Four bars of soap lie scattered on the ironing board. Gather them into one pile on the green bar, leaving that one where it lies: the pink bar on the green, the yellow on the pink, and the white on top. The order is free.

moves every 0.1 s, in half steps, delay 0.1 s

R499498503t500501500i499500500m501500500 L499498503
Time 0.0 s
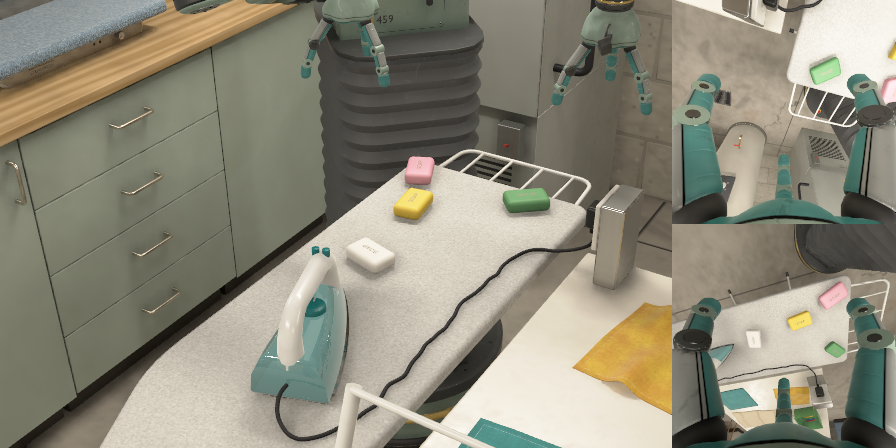C531 R500658647500600501598500518142t500418647i571541647m429541647e435622658 L606666628501600500402501482142t500582647i571459647m429459647e636622691

R501500504500494500500t500505500i496498500m504498500 L508498506
R504502507500484500500t500506500i495497500m505497500 L521498512
R510506512500470500500t500511500i490494500m510494500 L544498522
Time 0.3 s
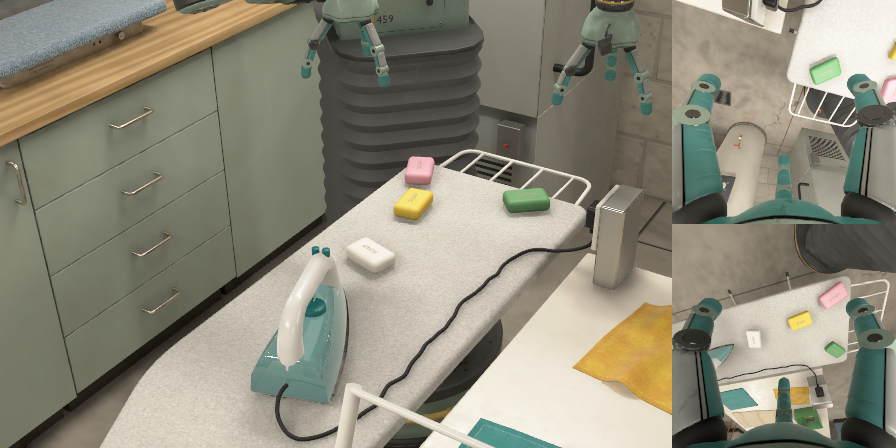C531 R500658647500600501598500518142t500420647i569540647m431540647e435622658 L606666628501600500402501482142t500582647i571459647m429459647e636622691

R516510518500458500500t500510500i491494500m509494500 L569498533
R521516521500452500500t500509500i491495500m509495500 L592496540
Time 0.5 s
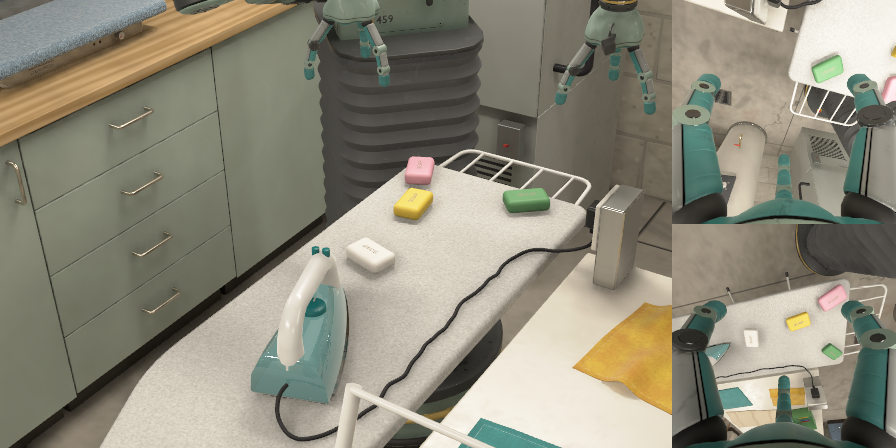C531 R501659647500600501597500524133t500425647i564537647m435537647e435622658 L609666629501600500402501482142t500582647i571459647m429459647e638622692

R524520524500448500500t500506499i491495499m509495499 L607496546
R524524524500448500500t500505500i492496500m508496500 L607496546
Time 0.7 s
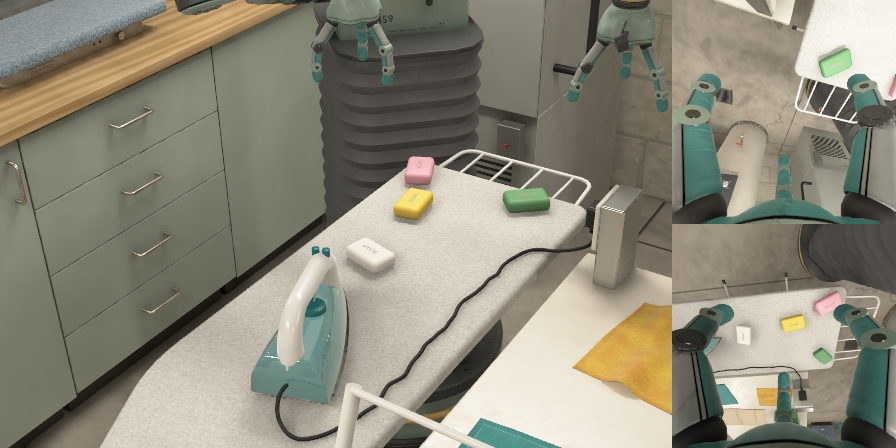C531 R502660649499600501593500537119t500432647i558533647m442533647e436622657 L615666632501600500402501482142t500582647i571459647m429459647e642622696

R522526523500448500500t500505500i496498500m504498500 L600498544
R520528523500448500500 L581498538
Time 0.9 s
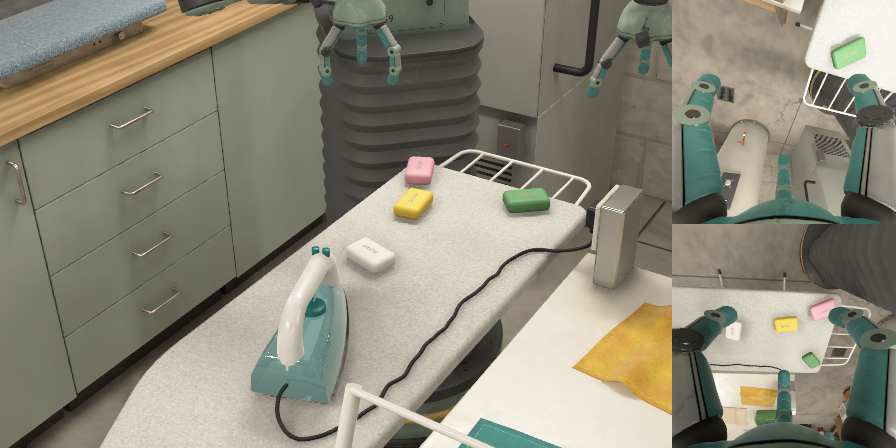C531 R504662650499600501587500550108t500436647i553531647m447531647e438623656 L624666635501600500402501482142t500582647i571459647m429459647e647622701

R519528521499448498500t500506501i486492500m514492500 L559498530
R519530521499448498500t500500499i498499500m502499500 L536496520
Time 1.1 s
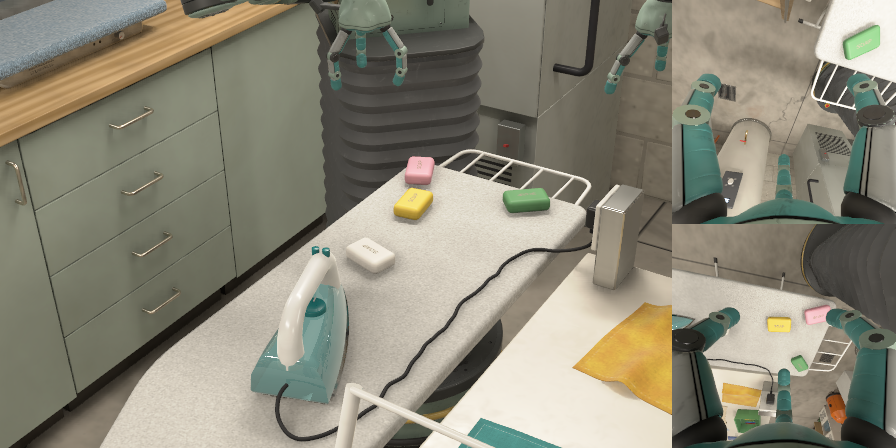C531 R506664652499600501579500562105t500438647i552530647m448530647e439624656 L632666638501600500402501482142t500582647i571459647m429459647e650622705

R517530522499448498500t500502500
R517530522500448500500
